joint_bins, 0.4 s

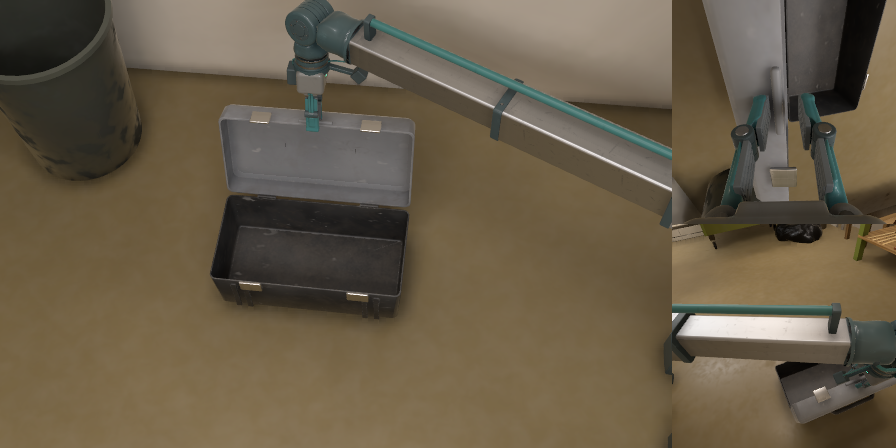R joints 26 89 287 270 13 -95 -26, 964 -390 342, 0 25 -97, 0 97 25, 26. Torso joints 99. Camera 707 675 1808, 11 -49 -87, -99 -13 -5

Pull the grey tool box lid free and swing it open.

129 137 125 125 128 119 129 175 128
